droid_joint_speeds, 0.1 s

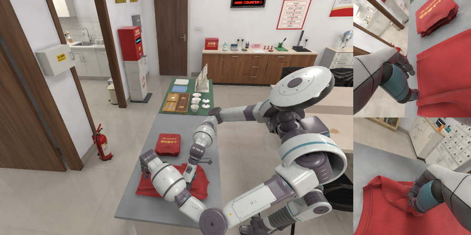R joints 83 37 -80 116 -131 57 -159, 591 60 32, 1 -1 -100, 52 85 0, 0, tips 21 54 150, 30 69 154, 6 68 153. L joints 83 24 -52 79 61 -68 -32, 879 45 110, 20 14 -97, -40 92 5, 44, tips 22 -26 153, 30 -90 154, 5 -90 154. Torso joints 452. Base. Camera 544 809 1075, 13 -82 -55, -99 -14 -2

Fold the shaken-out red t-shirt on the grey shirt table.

[0.00, 0.00, 0.00, 0.00, 0.00, 0.00, 0.00, 1.00, 0.000, 0.000, 0.000, -0.004, -0.014, -0.007, 0.002, -0.014, -0.006, 0.00, 0.00, 0.00, 0.00, 0.00, 0.00, 0.00, 0.63, 0.000, 0.000, 0.000, 0.000, 0.000, 0.000, 0.000, 0.000, 0.000, 0.000, 0.000, 0.000, 0.00]
